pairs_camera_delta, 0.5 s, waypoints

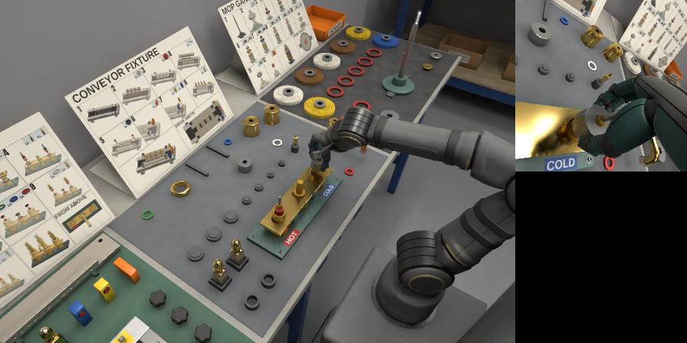R 154 -25 969, 1 70 71, -29 -68 67, 34, tips 13 17 104, 20 63 105, 5 63 105. Base. Camera 779, -1 -69 -72

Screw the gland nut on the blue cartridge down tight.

position x=-1 y=+0 z=+1 rotation rx=+0.8 ry=+44.9 rz=+46.3 grip=-16 thumb thumb_x=+0 thumb_y=+4 thumb_z=+0 index index_x=-1 index_y=-3 index_z=+0 middle middle_x=+0 middle_y=-3 middle_z=+0 | base forward=+0 left=+0 turn_left=+0.0
